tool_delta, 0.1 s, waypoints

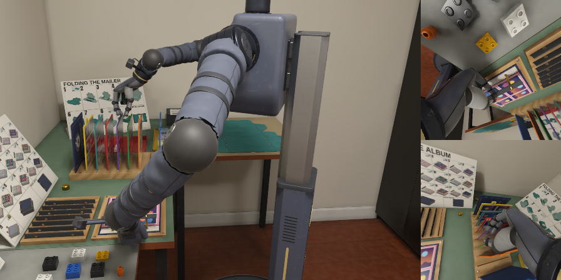R -311 361 1241, -7 97 -23, -91 4 42, 14, tips 15 32 124, 23 61 126, 6 61 126, -10 40 66, -22 39 60. L -223 577 877, -12 13 99, -10 -99 11, 0, tips 15 -39 124, 16 -53 125, 6 -45 63, -10 -42 56, -22 -41 51. Base. Camera 631, 1 35 94, 100 -2 0

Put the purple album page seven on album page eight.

R447555498497483455499t500501500i500500500m500500500r500500500l500500500 L499500500500500500500t501495498i501507497m500500500r500500500l500500500 B500500500
